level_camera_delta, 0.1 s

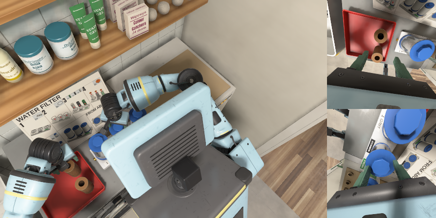R -156 971 403, 0 100 0, -99 0 16, 64. L -338 927 211, 0 100 0, 76 0 65, 72. Base. Camera 1164, 5 89 45, 100 -6 0

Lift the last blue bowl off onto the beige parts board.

R500500500500500500460 L500500500 B500500500
